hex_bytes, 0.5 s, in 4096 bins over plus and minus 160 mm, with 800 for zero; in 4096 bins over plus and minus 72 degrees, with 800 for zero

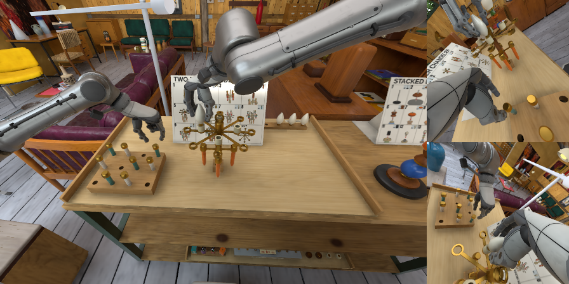R -39 270 418, 2 100 0, -72 2 69, 39, tips 14 23 134, 25 78 136, 7 78 136, -11 43 71. L -222 396 453, 0 100 0, -98 0 -22, 21, tips 14 -25 135, 16 -78 136, 7 -47 80, -11 -44 71. Base. Camera 1334, 0 67 74, 100 0 0

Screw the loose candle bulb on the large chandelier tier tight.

7ED8158027FB80825BA8D7FE81980D8007CD8008017D08048008008007FB800803800800800CB7800800800800800800800800800800800800800800800
